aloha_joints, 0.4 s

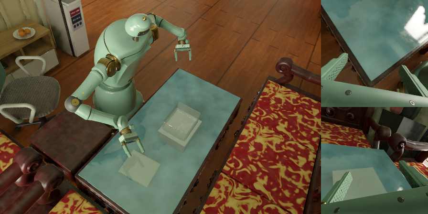R joints 37 86 -46 120 -3 -70 -79, 604 -505 138, 88 -41 -26, -24 -83 51, 101. L joints -48 49 62 125 129 -66 135, 390 432 117, 49 -50 -71, -71 -70 0, 110. Torso joints 52. Camera 996 -1026 1354, -30 56 -77, 83 55 8
[-0.834, 0.852, 1.075, 2.174, 2.255, -1.146, 2.354, 1.00, 0.651, 1.499, -0.802, 2.093, -0.047, -1.218, -1.374, 0.92, 0.052]

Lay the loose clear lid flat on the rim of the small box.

[-0.834, 0.852, 1.075, 2.173, 2.255, -1.146, 2.353, 1.00, 0.752, 1.408, -0.737, 2.024, 0.349, -1.218, -1.513, 0.92, 0.052]
